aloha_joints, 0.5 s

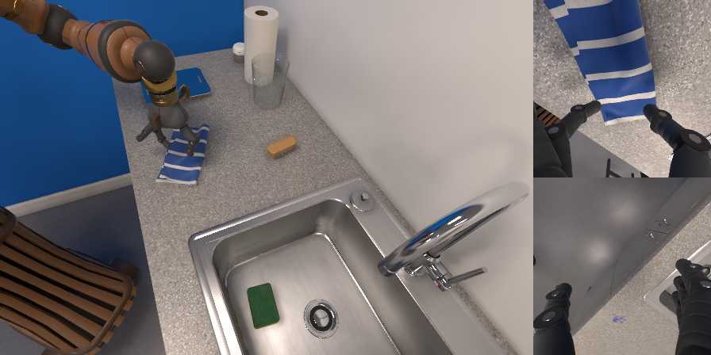R joints 54 0 62 0 -115 -90, 700 -237 1136, 0 0 -100, 0 100 0, 126, tips 0 -75 145, 23 74 147, 0 74 147, -23 74 147. L joints -7 42 113 -135 98 14, 405 395 976, 2 -4 -100, 100 -3 2, 53, tips 0 36 145, 23 -103 129, 0 -34 147, -23 -101 131. Torso joints 928. Camera 766 7 1507, -16 58 -80, 93 35 6
[-0.130, 0.736, 1.979, -2.362, 1.711, 0.250, 0.42, 0.000, 0.036, 0.145, 0.023, -0.103, 0.129, 0.000, -0.034, 0.147, -0.023, -0.101, 0.131, 0.935, 0.000, 1.077, -0.001, -2.011, -1.571, 1.00, 0.000, -0.075, 0.145, 0.023, 0.074, 0.147, 0.000, 0.074, 0.147, -0.023, 0.074, 0.147, 0.928]

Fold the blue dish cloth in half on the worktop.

[-0.078, 0.853, 1.800, -2.272, 1.640, -0.673, 0.43, 0.000, 0.037, 0.145, 0.023, -0.103, 0.129, 0.000, -0.035, 0.147, -0.023, -0.103, 0.129, 0.935, -0.001, 1.076, -0.001, -2.010, -1.571, 1.00, 0.000, -0.075, 0.145, 0.023, 0.074, 0.147, 0.000, 0.074, 0.147, -0.023, 0.074, 0.147, 0.928]
